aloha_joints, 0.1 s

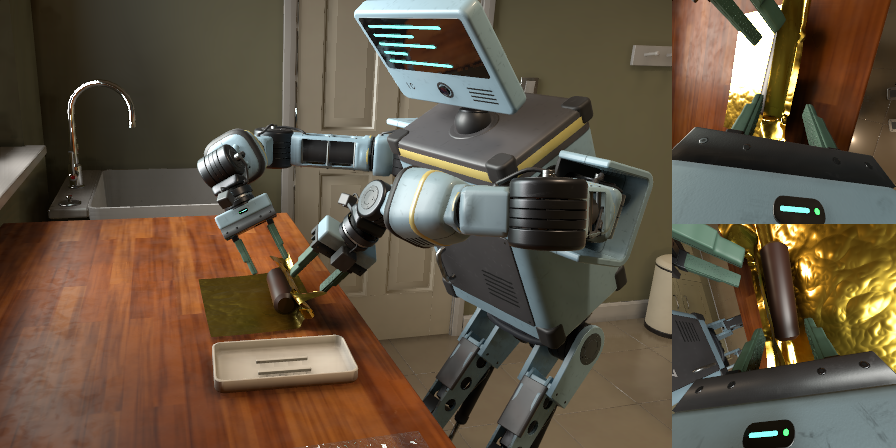R joints 119 42 -89 92 -57 78 -21, 502 -130 62, -25 51 -82, 87 -25 -43, 56. L joints 133 32 -104 122 -112 46 -11, 472 -12 63, 36 -55 -76, -80 23 -55, 56. Torso joints 385. Camera 1014 936 495, -51 -81 -29, -85 52 4
[2.313, 0.553, -1.819, 2.133, -1.954, 0.795, -0.194, 0.51, 2.085, 0.737, -1.546, 1.611, -0.992, 1.366, -0.365, 0.51, 0.385]

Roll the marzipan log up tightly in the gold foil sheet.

[2.313, 0.553, -1.819, 2.134, -1.954, 0.796, -0.193, 0.51, 2.130, 0.779, -1.551, 1.738, -1.102, 1.301, -0.308, 0.51, 0.385]
